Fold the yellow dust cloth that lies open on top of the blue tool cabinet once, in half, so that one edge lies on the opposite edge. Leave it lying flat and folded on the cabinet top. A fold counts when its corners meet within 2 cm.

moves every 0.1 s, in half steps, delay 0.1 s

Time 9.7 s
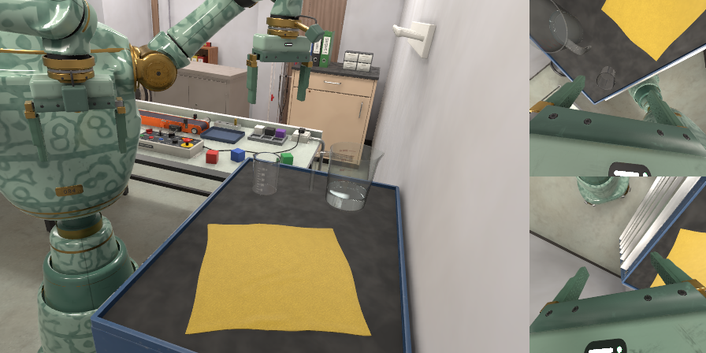C526 R428562389500600501589500545110e358505373 L512544436500600500411500454110e488489504

hold
R500504500 L500504500
R500518500e501514497 L500518500e491506494
R499536498e503530493 L502536499e488520491
R499550498e503542489 L501548497e496538493
R501554497e504544488 L499554498e503546498
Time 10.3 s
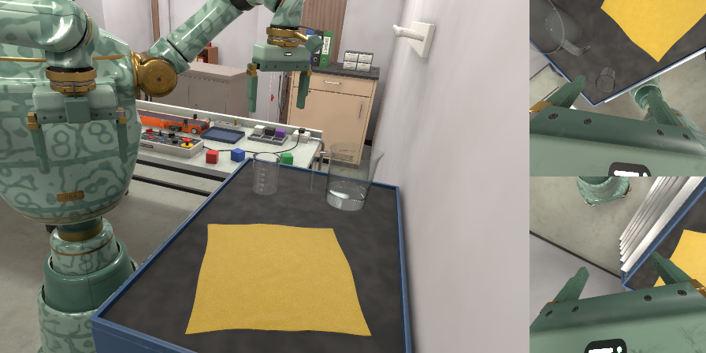C526 R428566389500600501589500545110e358509372 L513549436500600500411500454110e487491503

R500552500e504544488 L498552501e504546500
R499544503e504540488 L499544503e504544500
R499536503e503536489 L499536503e503540501
R498530501e502532492 L499530503e500538500
R497520502e500524493 L498520504e496532500
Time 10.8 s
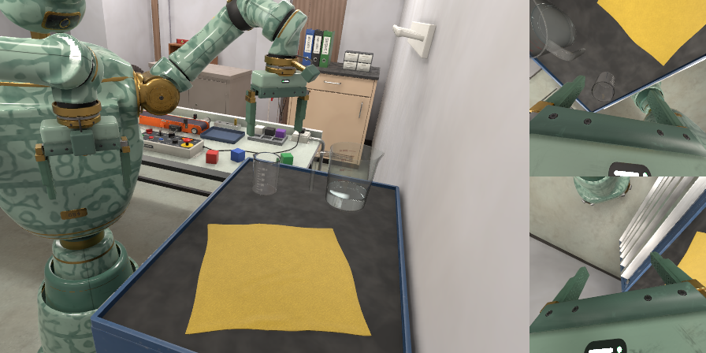C526 R429580388500600501589500545110e359520368 L513563435500600499411500455110e487503503

R498506504 L498506504e496516500
hold
hold
hold
hold
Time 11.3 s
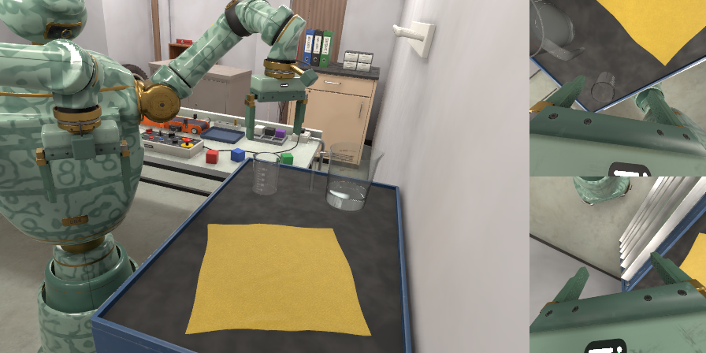C526 R428582389500600501589500545110e359523368 L512564436500600499411500455110e487507504

R509502485506512499480 L497520480497500499480e521522496
R520504471511526495500 L495538465493498497500e535532488
R525506464514532496500 L496546455492498495500e531526481
R525506464514532496500 L496544455492500495500
R521504466513532494500 L494546456492500495500
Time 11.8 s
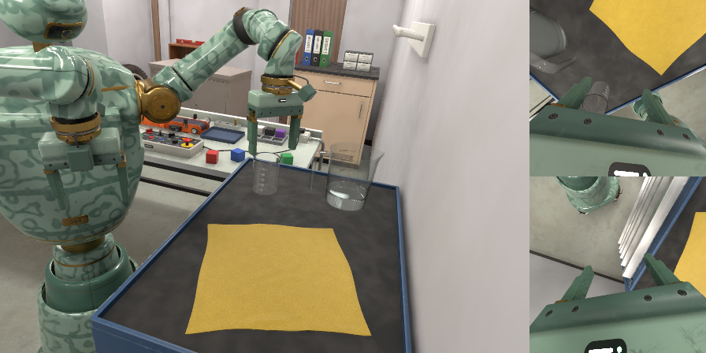C526 R433583383503600509596495528090e360526366 L512572428503600496411500454090e492511501

R522504468513532494500 L494546456491498496500
R524504467513532494500 L494546456491498496500
R526506465513532494500 L496544455491500496500
R524506467513532494500 L496544455491500496500
R523504465513530494500 L494544456491498496500
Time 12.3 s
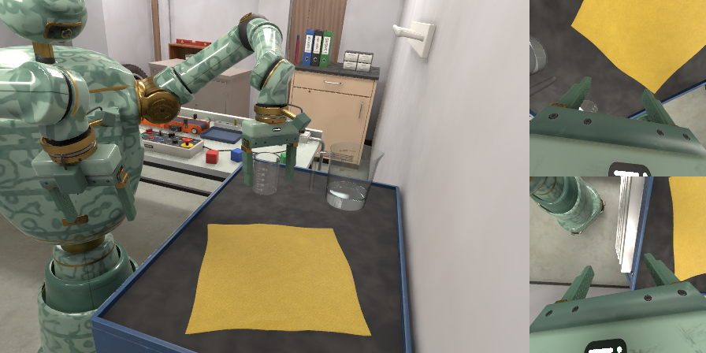C526 R439584373512597519599489497090e361533363 L511584416506599489412500453090e496514493

R524504467513530494500 L494546456492498495500
R524504467513532494500 L494546456492500495500
R522504468511530495500 L496546455491500496500
R522504470511528495500 L495546454492500498500
R521504473511526495500 L495548454492500498500
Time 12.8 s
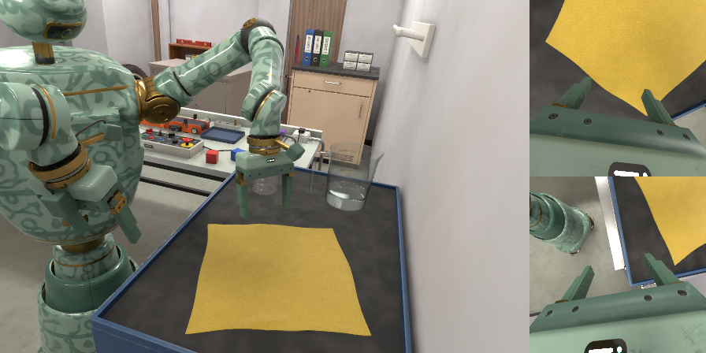C526 R446586364522594526594487468090e362539362 L510597405510598483412500452090e499517482

R518504475510524496500 L495546454493498497500
R509502485506514499500 L497528472
L498508489496500498500
L498498501
R499498503
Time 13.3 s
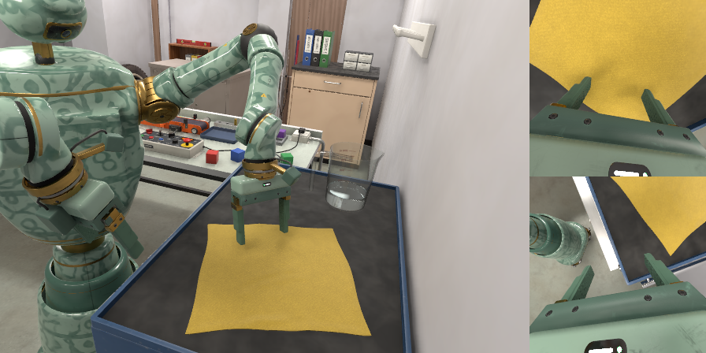C526 R449586360527592529588488454090e364542362 L510604397512597479413500451090e499519473

L500500500
L500510500
L499516503500502500500
L500514504
L499508503
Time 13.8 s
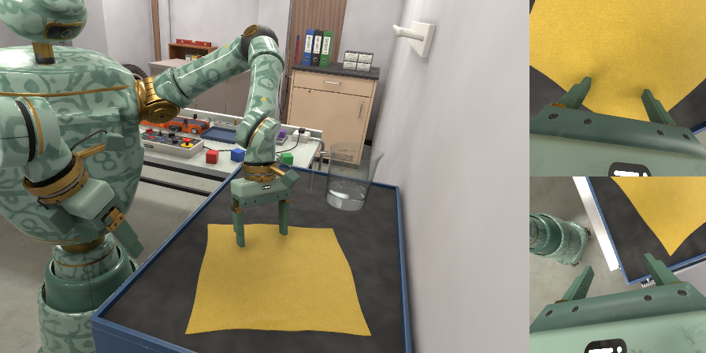C526 R449586360527592528588488454090e364542362 L510606397512597479413500452090e500520473

hold
L498502501
L500502500
L500504504
L498504524500506500500
L498502546500510500500
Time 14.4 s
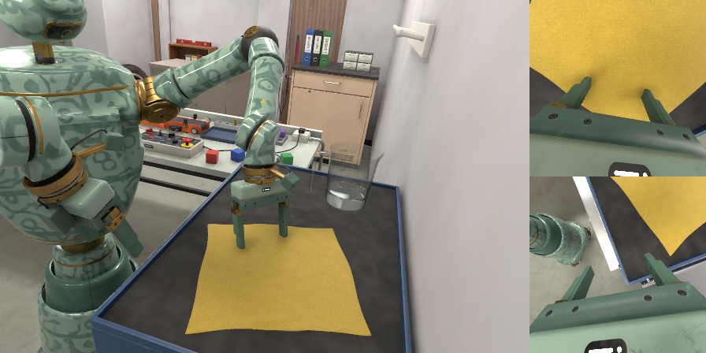C526 R449586360527592528588488455090e364542362 L510608397512597479412500452090e500520472

L498502558500514500500
L499502559501514502500
L499502559501514502500
L496502554501512502500
L496504535500508500500
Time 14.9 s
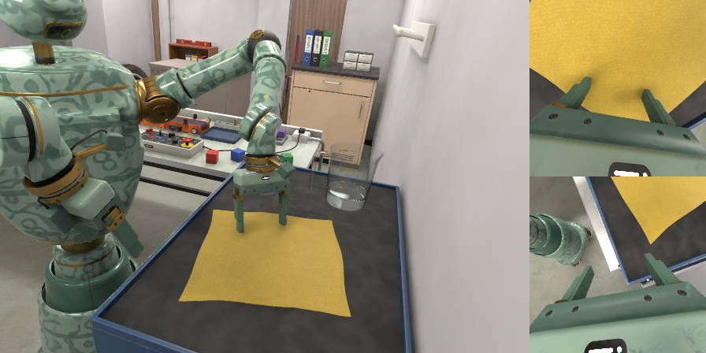C526 R449586360527592529588488455090e364542362 L509608411509597477407500463090e503524489

hold
L499504503503500501500
hold
hold
R509502504502504499500 L509478485497498499500
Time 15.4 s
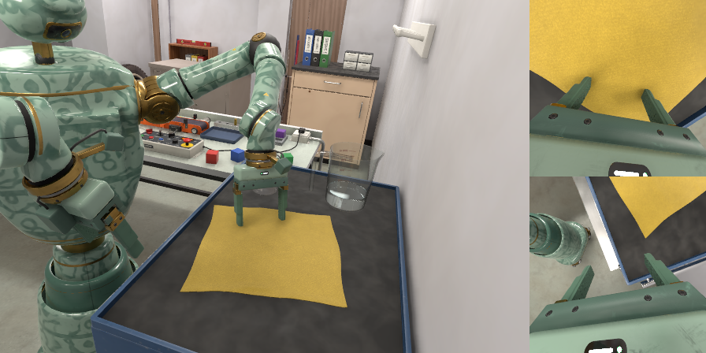C526 R449586360527592528588488454090e364542362 L508608415509597477406500466090e503525494

R522504505503510498500 L520456464495494499500
R533504508510518496500 L532450441490488495500
R541502510513524494500 L540458424484482489500
R549500512515528493500 L546462411481480488500
R553498514515530493460 L550464406478480487460
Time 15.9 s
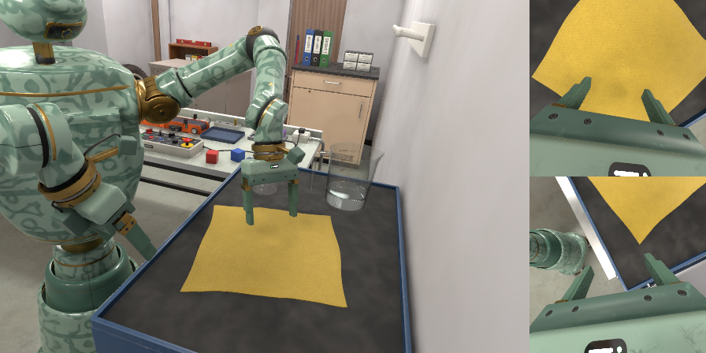C526 R456587361533589531582489443090e368545364 L515599404515595471409501458090e501521486

R555498513515530493460 L553466402478480487460
R555500513515530493460 L553468402478480487460e495508435
R552506513515530493478 L549476404478480487500e505528439
R549514512515528493500 L547490412479480489460e511542444
R541528510510520494500 L541512426483486492485e510546447
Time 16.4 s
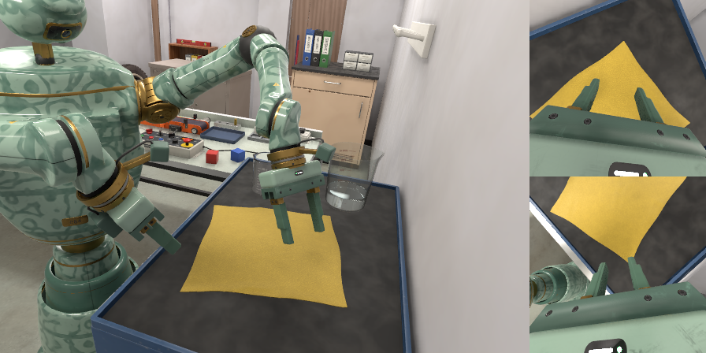C526 R470588365546583532562495422035e376549369 L529591378531586460419502441050e500521468

R533546508507514496500 L533536440487490494500e504542446
R530556507505510497500 L529552447490492495500e497538445
R527554507503510498500 L525554452491494494500e495538449
R515534502 L516536472495496496500e497528469
R504510502 L505510492496498498500e499508487
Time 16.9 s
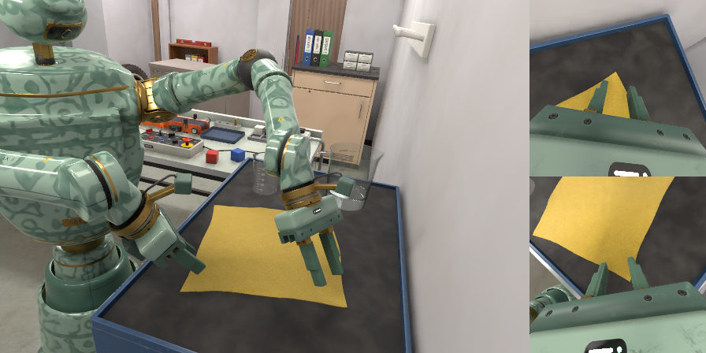C526 R480600367553579531551500414035e382558373 L539600362540580455425500434035e500532452

L499498503
hold
hold
hold
R499506503502500499500 L505504504
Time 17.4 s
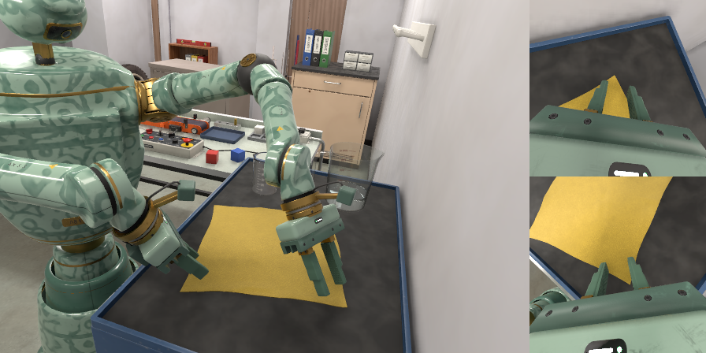C526 R480601367553579530550499413035e382559374 L540602361541579454426499433035e500533451

R500520504502498499500 L511512507502498499500
R502528503 L514520508
R502524503 L509520504500498500500
R499516503500498500500 L501514502
R497510502 L496508500
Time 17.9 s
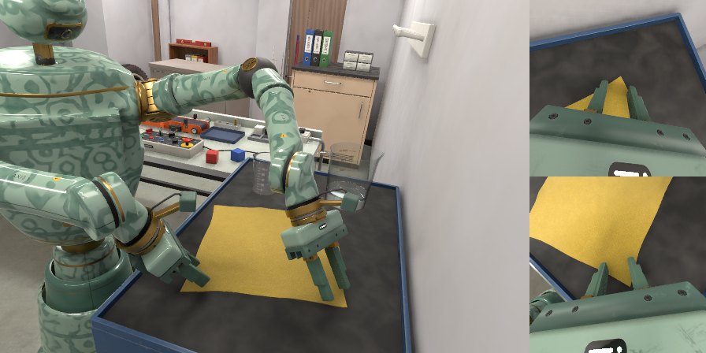C526 R481606368553579531551500414035e383562374 L542606362542579455427500432035e501535451

R498506501 L498508501
R500506500
hold
hold
R502506499501500502490 L498508501500500500492
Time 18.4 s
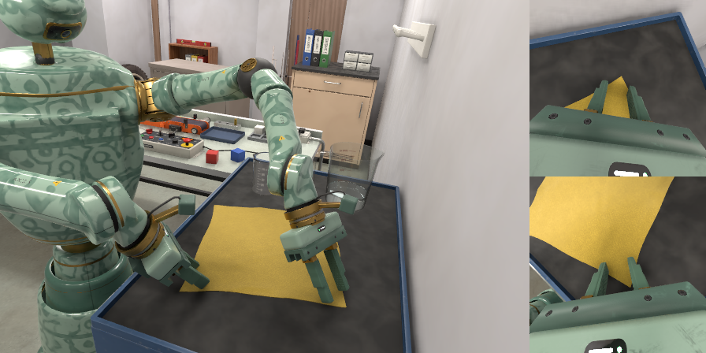C526 R480607368553578532552500414035e383563375 L542606362542579455427500432035e500536450

R504506500501500502490 L496508500
R505506501498500501490 L494508501501500502490
R505506501 L494508501
R507506500501500502490 L494508501501500502491
R507504500501500502491 L492506502
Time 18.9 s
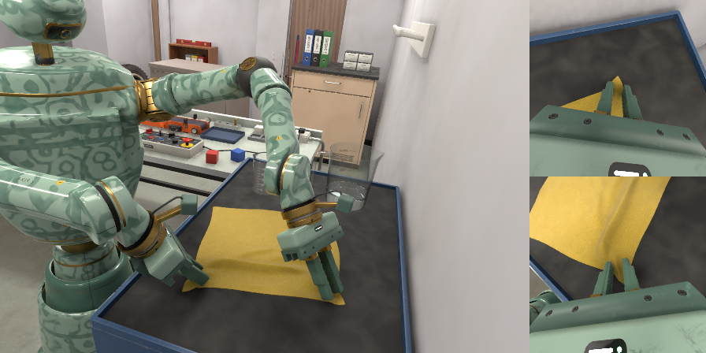C526 R481607368553578532552500414014e384563376 L540606362542578454427500432007e500535450

R507506500498500501493 L494508501503500501495
R506506499 L494508501
R504506500501500502495 L494508501
hold
hold
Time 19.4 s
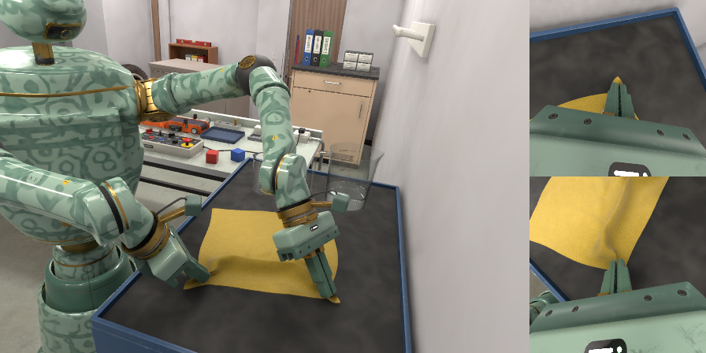C526 R483607368553578533552501414002e388563380 L539606362542578455427500432002e500534450

hold
R497478502498502501500 L497480499e507504512
R490450504 L493452500e507494519
R478426506499502498500 L482426502500502500500
R464416510500504500500 L468416501500506500500
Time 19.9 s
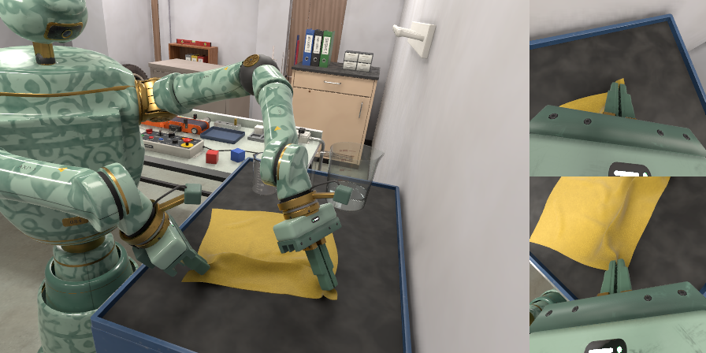C526 R482601368553579531551500414002e385559377 L538600362542579455427500432002e501534453

R455408511500506500500 L458408500500508500500e498472527
R455406511502506499500 L455408499500508500500e497476523
R456406513502506499500 L455408499500506500500
R454406514501506502500 L452406499500506500500e487468510
R453406515501506502500 L451406500500506500500e490476511
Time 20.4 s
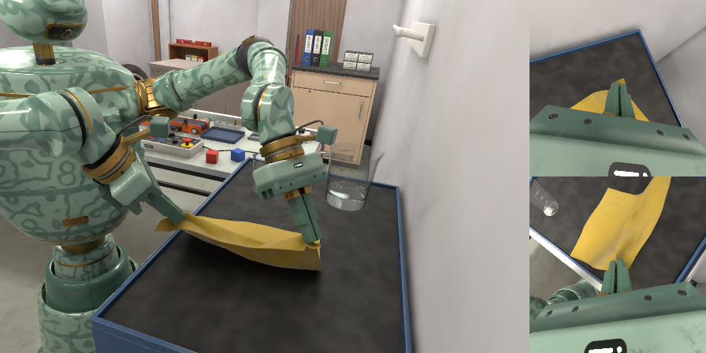C526 R471576371555578528545500411002e371546365 L527576362539579452422500437002e499525458

R456406515500506500500 L453408500500508500500e485472507
R459408513500506500500 L457410498502508499500e478466502
R460408511501506502500 L460410499502506499500e475466494
R462412511501506502500 L462414500500506500500e482478494
R470422512500504500500 L465420500e484484493
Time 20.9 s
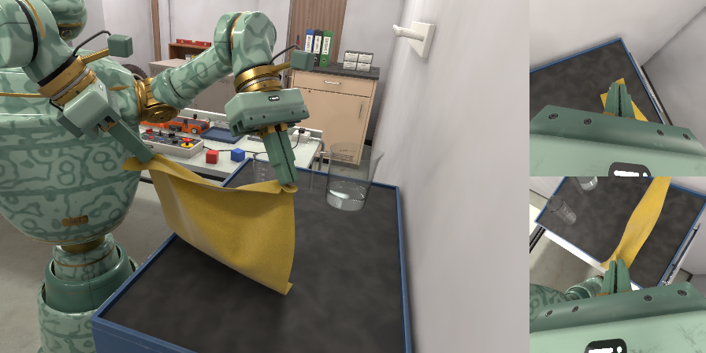C526 R461554373556579525540500409002e360531364 L516553361537579450419501441002e494517460

R477444512500504500500 L476438503500504500500
R484470512 L483462506
R492510514 L490494511
R498542515 L498520515
R504558518 L503534517
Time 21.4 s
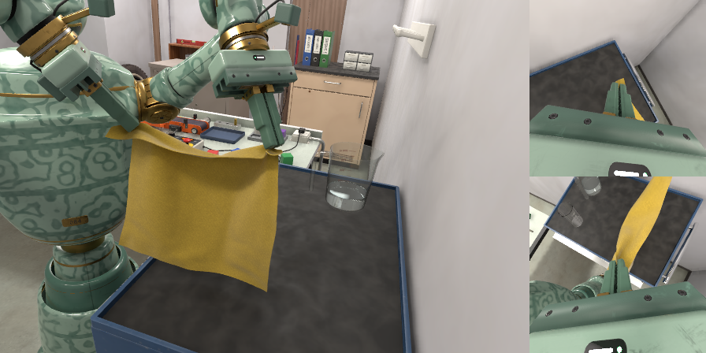C526 R455543377557579523538500407002e356525365 L510540362535579449417501444002e492513460

R510558520 L509536518
R524548523500502500500 L522532521501502502500
R537536526500504500500 L536528520501504502500
R554524530500506500500 L550524521500506500500
R562516532499506498500 L559518520500506500500
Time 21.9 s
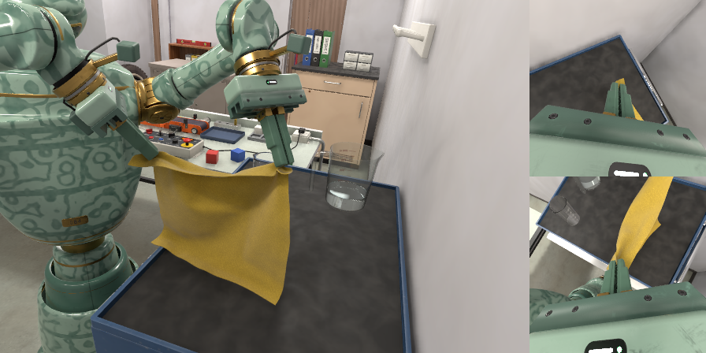C526 R461558383557579523536501407002e359531363 L516550368534579449416500445002e497517466

R565512533499506498500 L561516519500506500500e526536519
R565512533499508498500 L561518519499506498500e525536518
R562514532500508500500 L561522519499506498500e517524520
R559518532500506500500 L557526521498506501500
R549530531501506497500 L546538521498506501500
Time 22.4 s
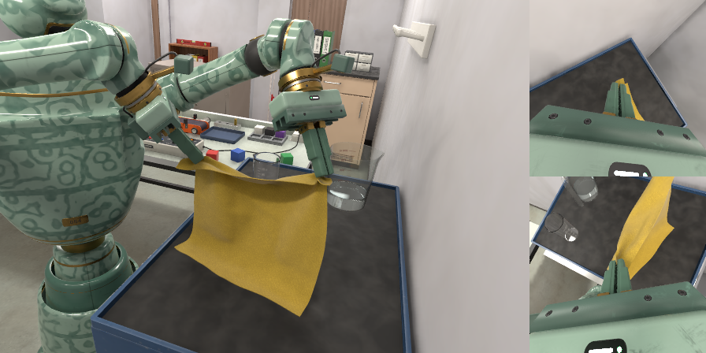C526 R477561391558579519531501405002e374532373 L531555373531579447413501450002e503525471

R539542533501506497500 L535554523
R531548532499506498500 L528562523499504498500
R529550532500506500500 L525566522500506500500
R527554533500504500500 L525568522500506500500
R525550529499504498500 L524566520500504500500
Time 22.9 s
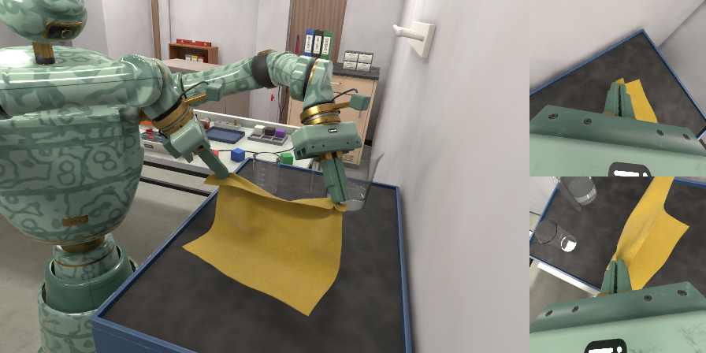C526 R488574400559579517526501403002e384538380 L542572379528579445411500455002e507534477

R516532518 L514540515
R504508507500502500500
hold
L497498499
hold
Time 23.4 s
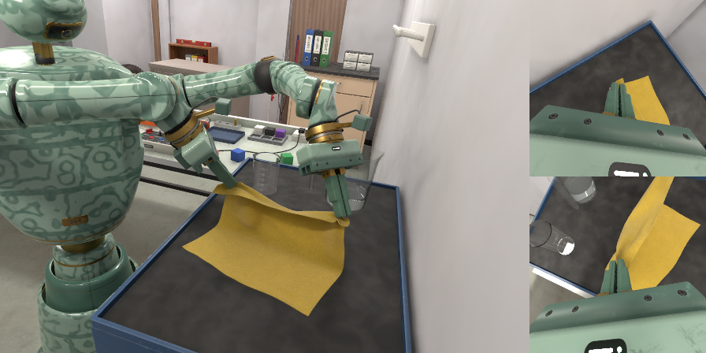C526 R491580403560579515524500403002e387542383 L544579381527579445410500456002e509538480

R500500500
hold
hold
hold
R487514506499514498500 L475514482500514500500
R475530508499526498500 L452528464499528498500
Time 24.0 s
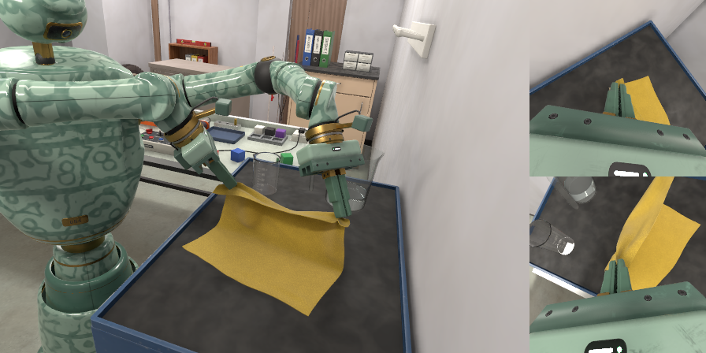C526 R491580403560579514523500403002e387542383 L544579381527579445410500457002e509538480

R469536500502526499500 L447534455499528498500
R473534486502520499500 L452534452498522501500e501516467
R477534474500516500500 L461536449498516501500e497510457
R481536469500512500500 L468536447500512500500e490496450
R482536467500508500500 L471534452500508500500
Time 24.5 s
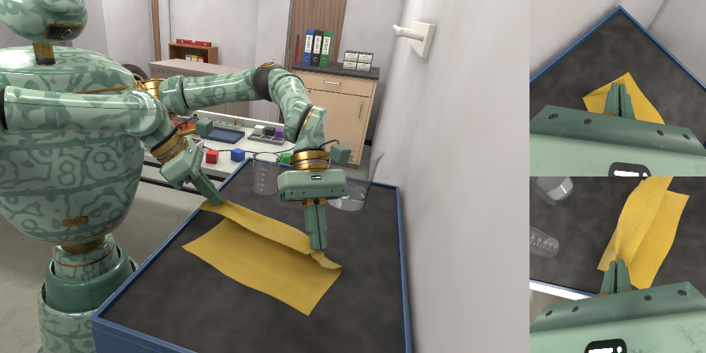C526 R485590400563578502503500400002e382541377 L532589368515579440403500477002e509541472

R482538467500506500500 L475536459500506500500
R483540473 L478542469
R486540478 L483542475
R490526487 L490524487
L496506498
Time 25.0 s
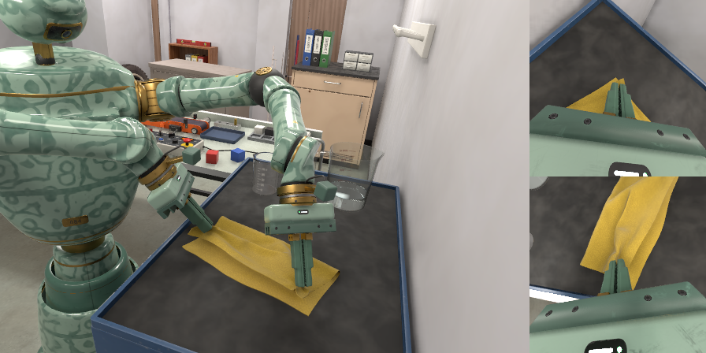C526 R481600393563578500500501400002e378545372 L527600358513579440402500480002e507542461

hold
hold
hold
hold
R500498500
hold
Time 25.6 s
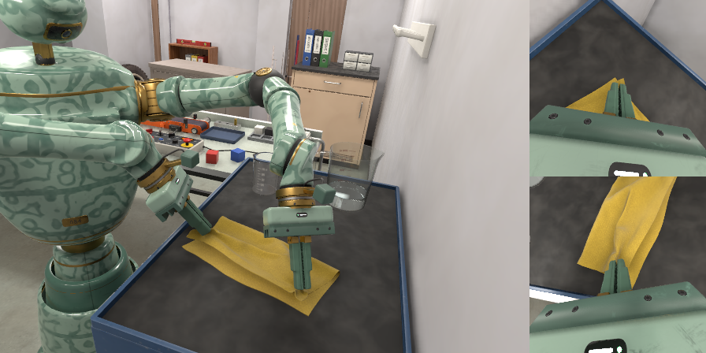C526 R480601392563578500500500400002e378546371 L526600358513579440402501480002e506542460

hold
R498498501500502500500
hold
hold
hold
R497508499500498500500 L497508499
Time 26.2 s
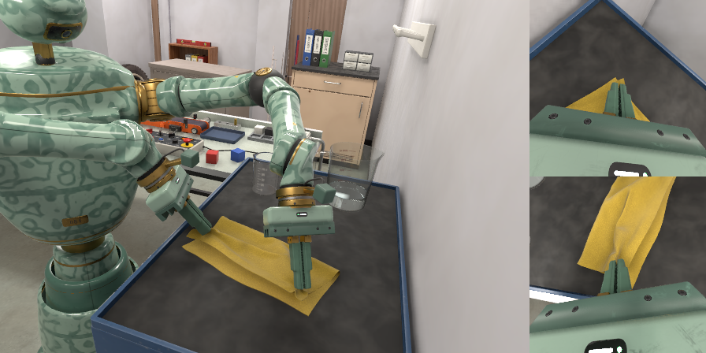C526 R480601392562578500499501400002e378546371 L527600358513579440402501480002e506542460

R495526496 L495526499498498501500
R494534494500498500500 L495534499
R496526498 L497528499
R498516501 L498516501
L499508503
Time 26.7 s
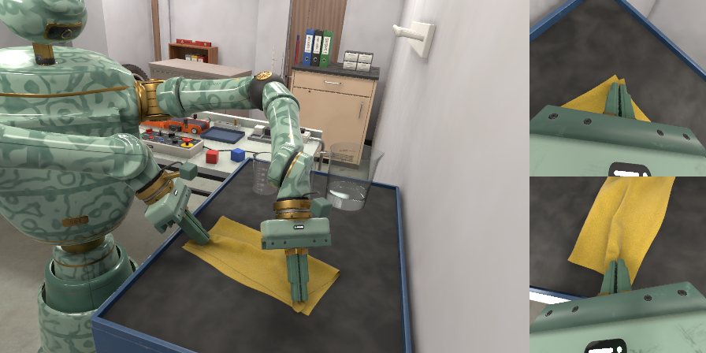C526 R480606391562578501501501400002e377549370 L526606358513578439402500479002e507544459

R498504501 L499506503
R498506501
hold
R500504500
R498504501501500502512 L500506500500500500512
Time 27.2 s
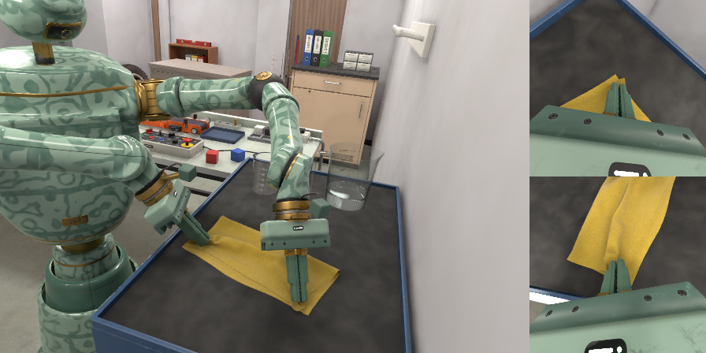C526 R479607392563578501501500400002e377550370 L526606358513578439402500479002e507545459

R497504502 L503506498
R495504503501500502524 L507506496502500499525
R493504504 L509506495
R493506504499500503510 L510506496503500501510
R493506504 L510506496
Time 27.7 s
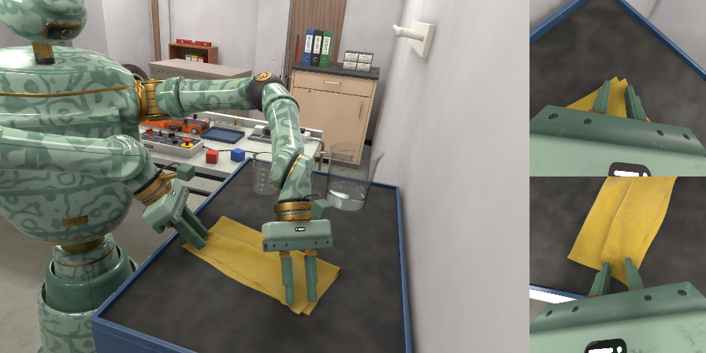C526 R478607392563578501501501400035e377550369 L527606357513578439402500479036e506545458

R495504503 L507506496500500500500
hold
hold
hold
R496476500 L501476502e497480502
R490448499501500502524 L499446505502500499524
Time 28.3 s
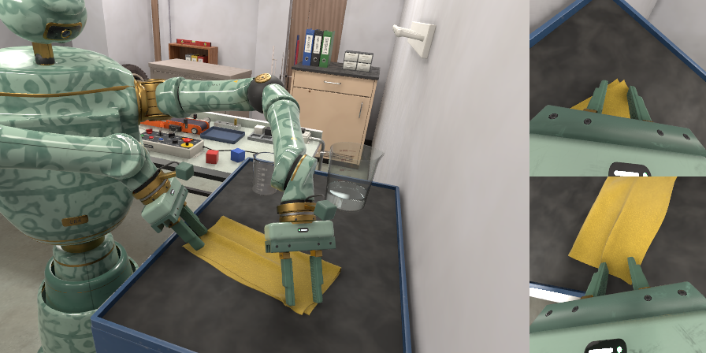C526 R478607393563578501501500400035e376549369 L528606356513578439402500479036e506545458

R474428495 L492422514500500500500
R456428494 L487418524
R444428489 L484414531
R438430486500500500500 L484414535
R435430486 L482412537
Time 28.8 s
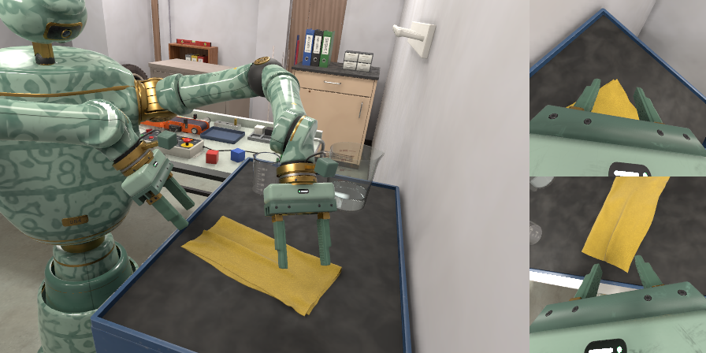C526 R469591391562578501501501400059e368538366 L526588361513578439402500479060e506536464

R438434486 L481418535
R460458492 L487448522
L496482509
R500500500 L501500502
hold
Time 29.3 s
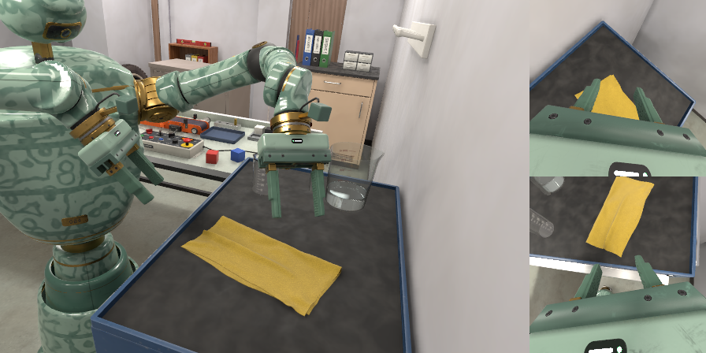C526 R457578388562578501501501400059e356531362 L522572368513578439402500479060e505529472

hold
hold
L498498501
R498500501 L498498501
hold
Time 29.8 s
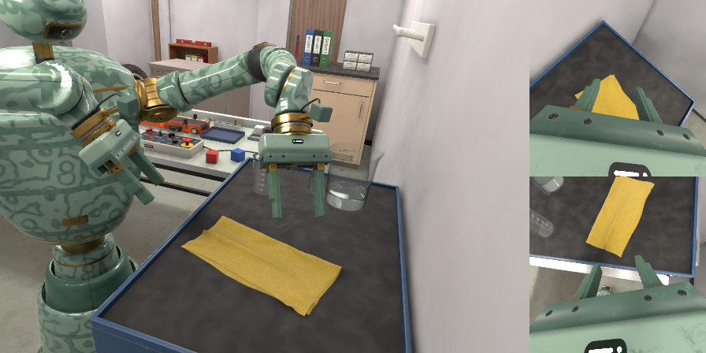C526 R458578388562578501501501400059e356531362 L522572368513578439402500479060e505529472

hold
L498498501
hold
hold
hold
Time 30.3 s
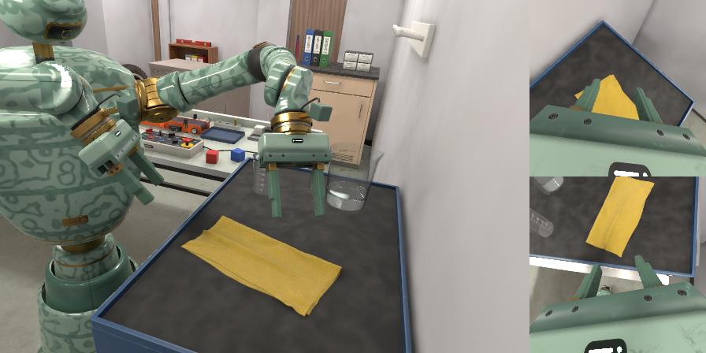C526 R457578388562578501501501400059e356531362 L522572368513578439402500479060e505529472

hold
hold
hold
hold
hold
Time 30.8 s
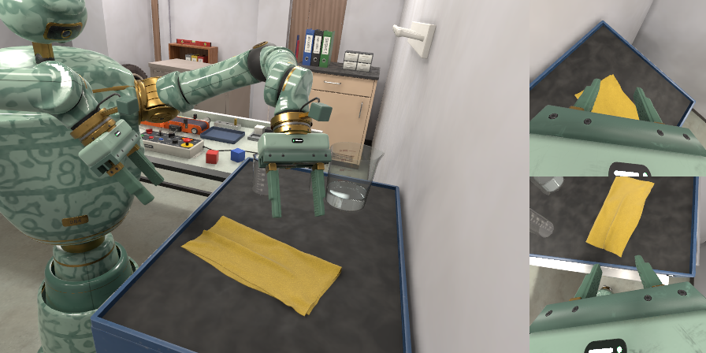C526 R457578388562578501501501400059e356531362 L522572368513578439402500479060e505529472

done
